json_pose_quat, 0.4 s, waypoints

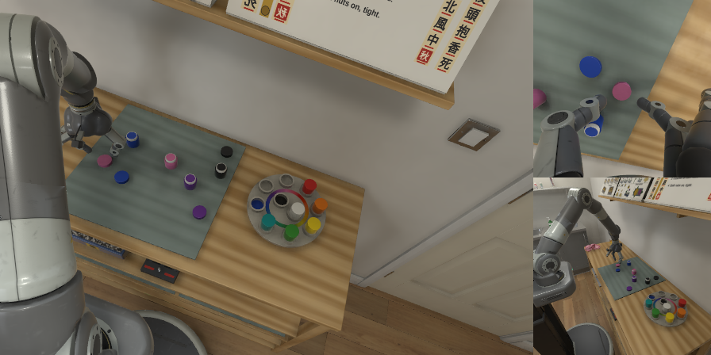R 557 304 74, -1 -1 -100, -25 97 -1, 51, tips 0 -39 175, 30 125 157, 0 36 178, -30 123 159. Base. Camera 85 -201 926, 57 1 -82, 29 -94 19
{"arm": {"position": [0.557, 0.304, 0.074], "rotation": [0.003, 0.126, -0.992, 0.004], "gripper": 0.051, "thumb": [0.000, -0.039, 0.175], "index": [0.030, 0.125, 0.157], "middle": [0.000, 0.036, 0.178], "ring": [-0.030, 0.123, 0.159]}, "base": [0.000, 0.000, 0.000]}

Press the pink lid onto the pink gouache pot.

{"arm": {"position": [0.557, 0.304, 0.050], "rotation": [0.001, 0.127, -0.992, 0.001], "thumb": [0.000, -0.038, 0.175], "ring": [-0.030, 0.126, 0.156]}}
